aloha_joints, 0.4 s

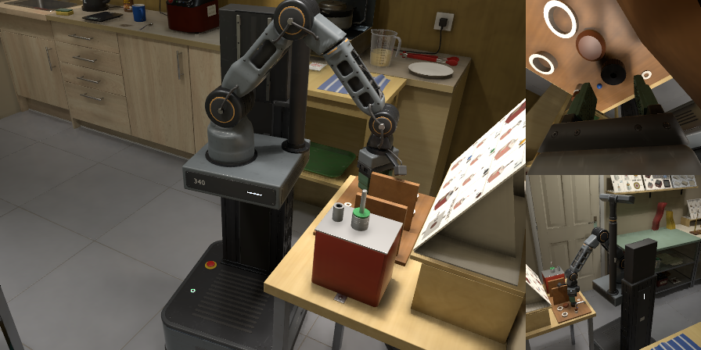R joints -90 30 110 0 40 39, 61 430 80, 0 0 -100, 78 -63 0, 60. Torso joints 464. Base. Camera 1191 515 748, -81 -29 -51, -35 94 1
[-1.569, 0.515, 1.927, 0.001, 0.702, 0.682, 0.64, 0.464, 0.000, 0.000, 0.000]

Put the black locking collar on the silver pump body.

[-1.568, 0.572, 1.924, 0.001, 0.647, 0.680, 0.64, 0.464, 0.000, 0.000, 0.000]
